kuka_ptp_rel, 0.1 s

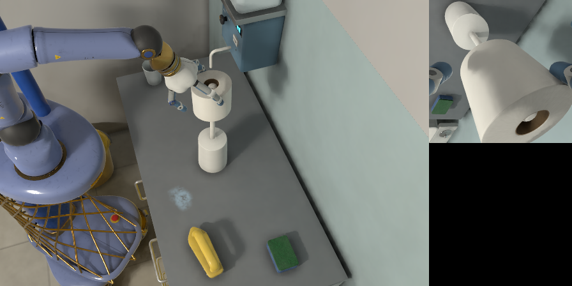R joints 34 16 74 97 -12 49 -8, 490 279 368, 33 37 -87, 56 66 49, 111, tips 0 -64 147, 55 32 147, -55 32 146. Torso joints 595. Camera 831 -326 1161, -25 50 -83, 89 45 0

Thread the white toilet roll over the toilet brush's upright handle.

PTP_REL {A1 -1.23, A2 0.99, A3 -1.54, A4 3.33, A5 -1.75, A6 -3.90, A7 1.16}
GRIP(96.7)
SET_torso({t1 1.2})
